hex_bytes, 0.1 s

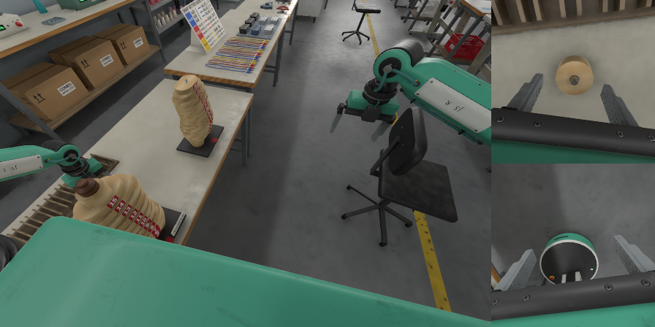R 327 403 423, 0 100 0, 95 0 -30, 110. L -571 657 377, -1 100 -1, 55 1 83, 82. Base. Camera 1457, 0 80 60, 100 0 0

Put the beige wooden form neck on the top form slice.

8008008008008008000007FE803870800800800403800800800
